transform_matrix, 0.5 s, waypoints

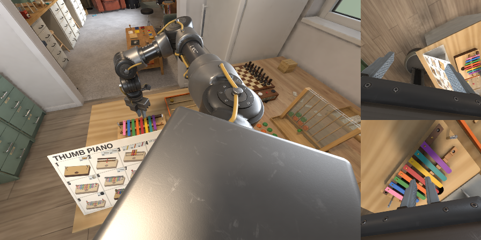R 464 -421 907, 0 0 -100, -100 -7 0, 19. L 624 108 1250, 0 0 -100, 0 -100 0, 110. Head -66 52. Camera 80 -69 1472, 25 -56 -79, -91 -41 0
right matrix: 0.066 -0.998 0.000 0.464 -0.998 -0.066 0.000 -0.421 0.000 0.000 -1.000 0.907; gripper: 0.019
left matrix: 1.000 0.001 0.000 0.624 0.001 -1.000 0.000 0.108 0.000 0.000 -1.000 1.250; gripper: 0.110
head: -1.153 0.906

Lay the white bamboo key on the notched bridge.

right matrix: -0.482 -0.876 -0.006 0.387 -0.876 0.482 -0.002 -0.491 0.005 0.004 -1.000 0.904
left matrix: 1.000 0.000 0.000 0.624 0.000 -1.000 0.000 0.108 0.000 0.000 -1.000 1.249
head: -1.151 0.906
